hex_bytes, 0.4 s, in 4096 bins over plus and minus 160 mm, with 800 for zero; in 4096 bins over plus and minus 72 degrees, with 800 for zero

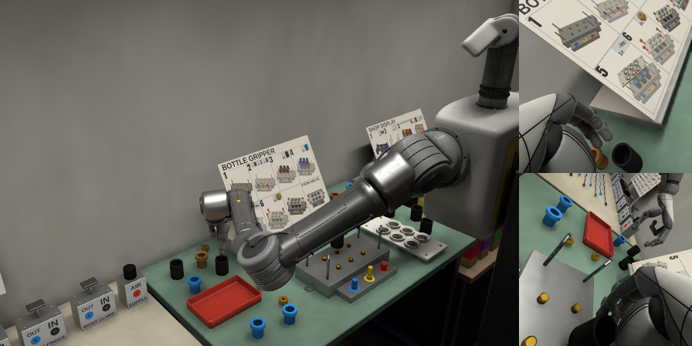R 254 884 1422, -4 98 17, -96 0 -27, 36, tips 14 24 134, 26 76 135, 7 76 135, -11 47 60. L -122 869 1337, 1 100 1, 9 0 -100, 56, tips 13 -15 134, 26 -86 135, 7 -87 135, -11 -44 71. Base. Camera 1016, 0 42 91, 100 1 0

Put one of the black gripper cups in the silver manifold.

7FC7FC801800800800CC37F38007FF80080080080080080080080080079C5C3A69800800800766800800800800800800800800800800800800800800800
